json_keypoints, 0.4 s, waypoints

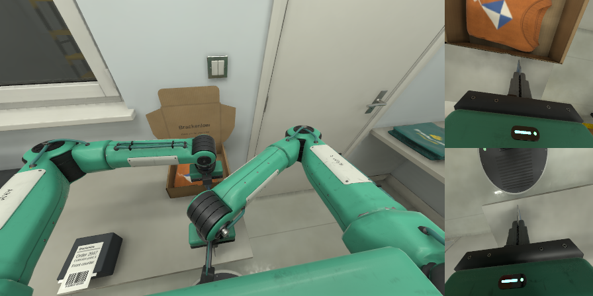R 268 -6 134, 0 0 -100, 0 100 0, 2. L 474 -5 133, 8 0 -100, 1 -100 0, 2. Base. Camera 137 -12 647, 72 -11 -69, -15 -99 0
{"right": {"points": [267.3, -5.9, 253.9, 267.9, -16.7, 133.9, 267.8, 5.6, 133.9]}, "left": {"points": [464.6, -5.4, 253.1, 474.5, -16.2, 133.5, 474.3, 6.1, 133.5]}, "base": [0.0, 0.0, 0.000]}

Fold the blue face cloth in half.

{"right": {"points": [265.9, -3.8, 241.6, 266.4, -13.7, 121.6, 266.4, 6.7, 121.7]}, "left": {"points": [459.6, -3.6, 240.7, 473.1, -13.9, 121.5, 473.0, 6.3, 121.5]}}
